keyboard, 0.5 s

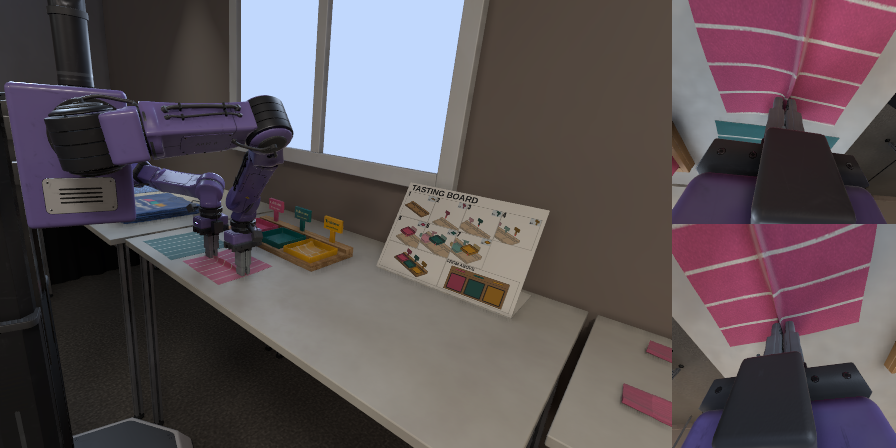R -234 459 991, 0 100 0, 67 -1 75, 7. L -361 460 1105, 0 100 0, -67 0 -74, 7. Base. Camera 473, 2 29 96, 100 -8 0

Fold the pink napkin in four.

R> d1 r1 x5 L> d1 s1 x5
